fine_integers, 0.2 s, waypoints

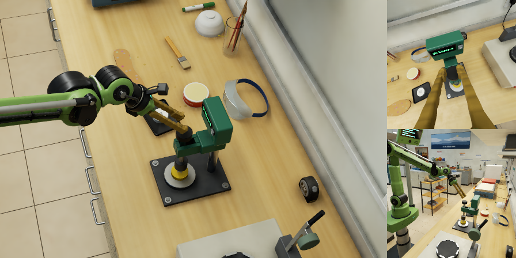R 730 102 301, 67 -6 -74, -9 -100 1, 27. Camera 394 -739 1500, 24 54 -80, 95 -31 8
73004,10242,30088,28906,-1209,11256,2739

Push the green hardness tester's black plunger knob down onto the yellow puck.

67020,10777,33331,28808,-1311,11398,7543
